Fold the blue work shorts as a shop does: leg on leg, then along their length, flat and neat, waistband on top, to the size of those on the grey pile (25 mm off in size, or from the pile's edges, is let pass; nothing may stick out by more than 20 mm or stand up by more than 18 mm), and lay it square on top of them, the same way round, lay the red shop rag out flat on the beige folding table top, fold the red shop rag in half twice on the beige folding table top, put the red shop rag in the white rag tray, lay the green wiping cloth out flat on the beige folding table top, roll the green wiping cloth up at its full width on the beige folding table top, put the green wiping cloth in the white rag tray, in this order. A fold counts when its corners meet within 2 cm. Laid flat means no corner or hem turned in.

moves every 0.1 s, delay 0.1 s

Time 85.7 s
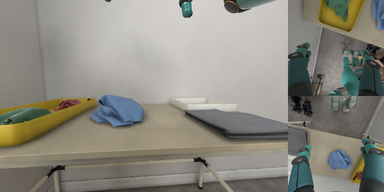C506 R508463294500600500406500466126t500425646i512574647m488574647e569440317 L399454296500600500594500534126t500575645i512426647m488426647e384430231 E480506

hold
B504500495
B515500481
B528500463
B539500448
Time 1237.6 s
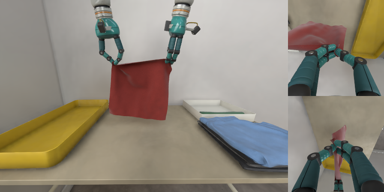C514 R526489367488595527500528404000t500493646i512503647m488503647e570451289 L466491367508596526400508500000t500506643i512492645m488493645e432437283 E500514

R500501519508500502500 L503507519508499500500
R500503517507500502500 L502508516507500500500
R500504516506500501500 L501508515506500500500
R500504515505500501500 L500509515505500499500
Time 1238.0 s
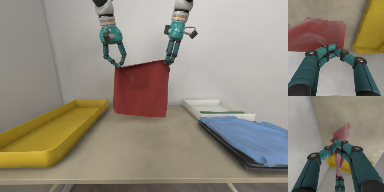C514 R526490375485592537499537407000t500493646i512503647m488503647e569453289 L467494375508593536400508500000t500506643i512493645m488493645e434440285 E500514

R500507514504500502500e495503501 L500510514505500499500
R499509513504500502500 L500509513505500499500
R500509510504500501500 L500509510504500499500
R500511507504500501500 L500511507504500499500
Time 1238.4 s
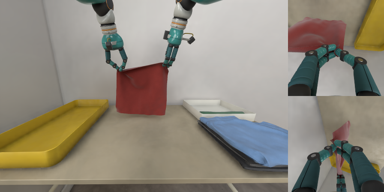C514 R526493382483589543498543410000t500494646i512503647m488503647e566454290 L467498381509590543400509501000t500506643i512493645m488493645e435444287 E500514

R500509504 L500511503
R500510500 L499511500500500500500
R501510496 L500511497499500501500
R501511493499500500500 L500511494498500501500e499498500
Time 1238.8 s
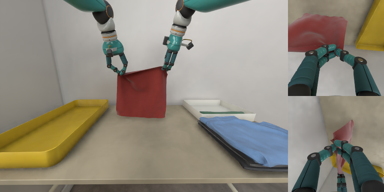C514 R526497384482587546497546411000t500494646i512503647m488503647e568457290 L467502383510589545401510501000t500506643i512493645m488493645e434447287 E500514

R501511492498500500500 L500511492497500500500
R500511492 L500511491497500500500
R499510491498500499500 L499511491497500501500
R500511489 L499511490497500501500
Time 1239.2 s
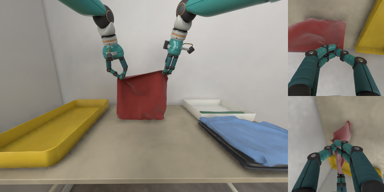C514 R526502381483588545497545411000t500494646i512503647m488503647e573459290 L467507380509590542400509501000t500506643i512493645m488493645e432446287 E500514

R500512487 L500512488497500501500
R500513486498500500500 L500511487497500501500
R501513485 L500511486496500501500
R500514484498500499500e513501496 L500512486496500500500
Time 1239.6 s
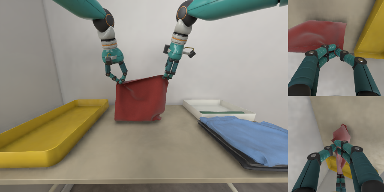C514 R526507375484589543498543410000t500494646i512503647m488503647e578461289 L467512375508592538400508501000t500506643i512493645m488493645e430445287 E500514

R501514484 L500513485496500500500
R500512484498500500500 L500513484496500501500e496495498
R501513484 L500513484497500501500
R501514485 L500513485497500501500
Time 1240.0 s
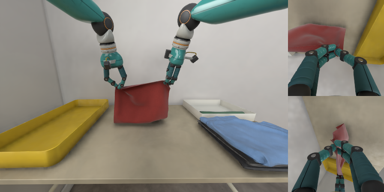C514 R526513368484590541498541409000t500494646i512503647m488503647e584462288 L467518368507594533400507500000t500506643i512493645m488493645e428444286 E500514

R500513486499500500500 L500511486497500501500
R500515486 L499514485497500500500
R500515486 L499515485497500500500
R500516485e508502496 L500514485497500501500
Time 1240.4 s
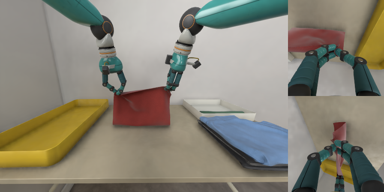C514 R526517365485591539498540408000t500494646i512503647m488503647e588462290 L467521365506596529400506500000t500506643i512493645m488493645e425441289 E500514

R501516485499500499500 L500514485497500501500
R501515486 L500514486
R500518485 L499516486497500500500
R500516485 L500514486497500501500e501500500
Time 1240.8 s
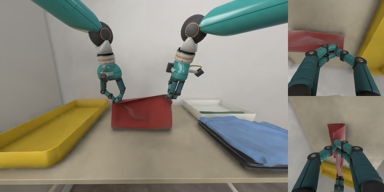C514 R526527355485591539498539408000t500494646i512503647m488503647e592466285 L467530355505597525400506500000t500506643i512493645m488493645e424443285 E500514

R500515485 L501514486497500501500
R501515485 L501513486
R500516485 L500515485498500500500
R500514486 L499512486498500500500
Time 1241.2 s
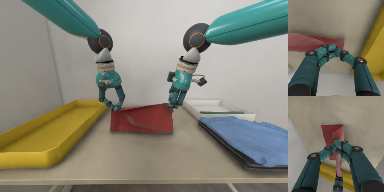C514 R526534348486591539498539408000t500494646i512503647m488503647e595469283 L468537348505598521400505500000t500506643i512493645m488493645e424444285 E500514

R501514486500500501500 L499512486497500501500
R501514486501500501500 L500513486e502500501
R500514486 L501514486498500500500
R500514487501499500500 L500512487498500500500
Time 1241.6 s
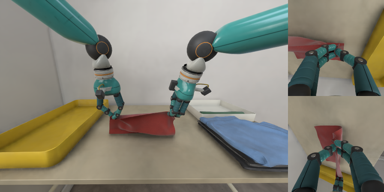C514 R527540342485591539498540408000t500494646i512503647m488503647e598472282 L468543342504598518400504499000t500506643i512493645m488493645e423444285 E500514

R500512487 L499511487498500501500
R501513486 L499512486498500501500
R501511489501500501500 L500510489498500500500
R500508492 L500507492
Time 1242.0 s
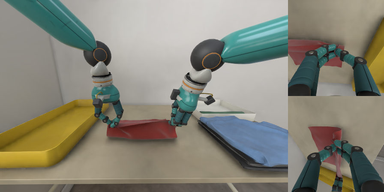C514 R527546336484590540499540409000t500494646i512503647m488503647e600474280 L468548336503599515400503499000t500506643i512493645m488493645e423445285 E500514

R500504496 L500504496
R500501499
hold
hold
R500502497 L500502497
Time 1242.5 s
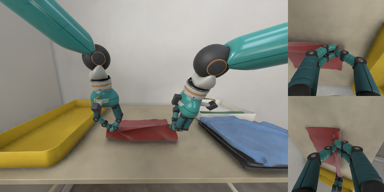C514 R527548334484590541498541409000t500494646i512503647m488503647e601476280 L468550334503599514400504499000t500506643i512493645m488493645e423445285 E500514

R500504493 L500504494499500500500
R500506490501500500500 L500505491e496504500
R500508488 L500507489499500501500
R501508488501500501500 L500508488499500501500
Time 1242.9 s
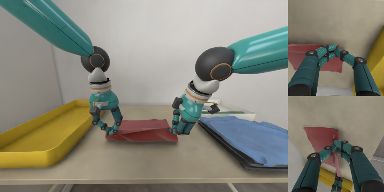C514 R526550330484589542498542409000t500494646i512503647m488503647e602477279 L468552331503599513400503499000t500506643i512493645m488493645e422446285 E500514

R501508488501500501500 L500509487
R501508489 L500508489499500500500
R500507489501500500500 L500508490498500500500
R499507489 L499508490
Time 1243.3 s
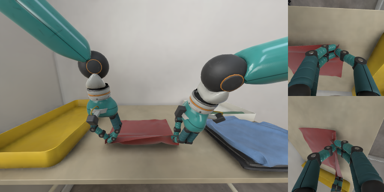C514 R527554325483589543498543410000t500494646i512503647m488503647e604480278 L468555326503599512400503499000t500506643i512493645m488493645e422447285 E500514

R500508490 L500508490499500500500
R500509490 L500508490499500501500
R500508491 L500509490498500501500e497507501
R500508491 L500508490
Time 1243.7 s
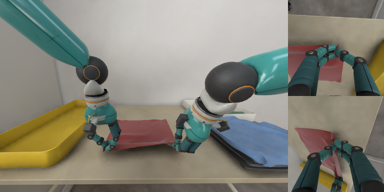C514 R527557321483588543498544410000t500494646i512503647m488503647e605482277 L468559321502600510400502499000t500506643i512493645m488493645e423448286 E500514

R500507491 L500508491499500500500e495508501
R501507491 L500507492499500500500
R501507491 L500507493498500500500
R500506492 L500506494
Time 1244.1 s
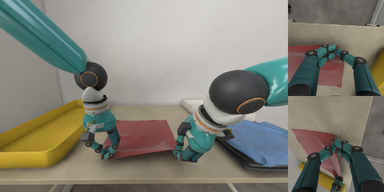C514 R527561317483588543498544410000t500494646i512503647m488503647e605485276 L468562317502600508400502499000t500506643i512493645m488493645e421451286 E500514

R500506493 L500506493
R500505494 L500505493
R501505495 L500505494499500500500
R501504495 L499504496
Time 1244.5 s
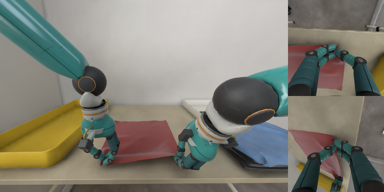C514 R527563314483588543498544410000t500494646i512503647m488503647e606487275 L468565314502600506400502499000t500506643i512493645m488493645e421452287 E500514

R501503496 L499502497
hold
hold
R500500500
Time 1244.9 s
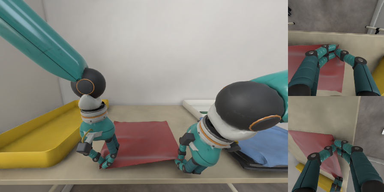C514 R527564313483588543498544410000t500494646i512503647m488503647e606488275 L468566313502600506400502499000t500506643i512493645m488493645e421453287 E500514

hold
Rt500515492
R500500499499501500500t500509494i500494496m500495496 Lt500497499i500502499m500502499
R499500499498501499500t500497498i500505499m500505499 L499500500499499501500t500506501i500496500m500495500
R498499499496501499500t500489499i500513499m500513499 Lt500511502i500491501m500491501
R498499498494501499500t500488500i500514500m500514500 L499500501499499500500t500512502i500491501m500490501
R498499497494500498500t500490501i500512501m500512501 L499500501499499500500
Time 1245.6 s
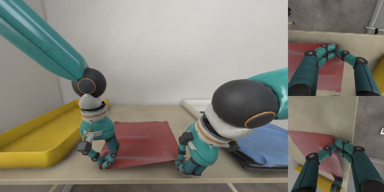C514 R527564312484590541497541409000t500491645i512507646m488507646e605487276 L467566313501600505400501498004t500510644i512489645m488490645e421453287 E500514

R499499497494500498500t500496501i500505501m500505501 L498500500499499500500t500503501i500497501m500497501
R500500498494501498500t500499500m500501500 L497499500499499500500
R500501498495501498500 L497499500
R499500498495501498500 L497500500499499501500
